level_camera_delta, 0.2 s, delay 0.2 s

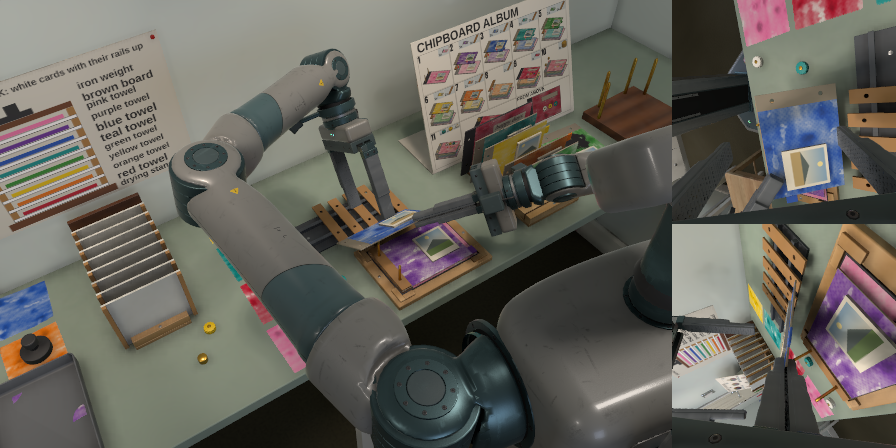R 102 861 804, -92 39 5, 31 79 -52, 1. L 6 827 811, 26 85 -45, -43 52 74, 128. Camera 966, -5 73 68, 100 7 0

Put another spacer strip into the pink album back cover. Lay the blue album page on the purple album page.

R510462496509501506499 L500500500500500500500
